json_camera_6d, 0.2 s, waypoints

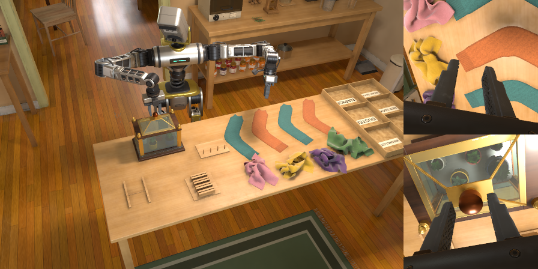R -252 -120 1827, -2 71 70, 94 -23 26, 40. L 355 -217 1867, -5 89 45, 4 -45 89, 30. Base. Camera 1449, 3 -72 -69
{"right": {"position": [-0.252, -0.120, 1.827], "rotation": [-0.346, -0.661, 0.666, 0.938, -0.229, 0.259], "gripper": 0.040}, "left": {"position": [0.355, -0.217, 1.867], "rotation": [-0.998, -0.068, 0.015, 0.044, -0.447, 0.893], "gripper": 0.030}, "base": [0.000, 0.000, 0.000]}

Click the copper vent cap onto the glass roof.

{"right": {"position": [-0.314, -0.134, 1.786], "rotation": [-0.160, -0.650, 0.743, 0.986, -0.145, 0.086], "gripper": 0.040}, "left": {"position": [0.355, -0.216, 1.868], "rotation": [-0.997, -0.069, 0.017, 0.046, -0.446, 0.894], "gripper": 0.030}, "base": [0.000, 0.000, 0.000]}
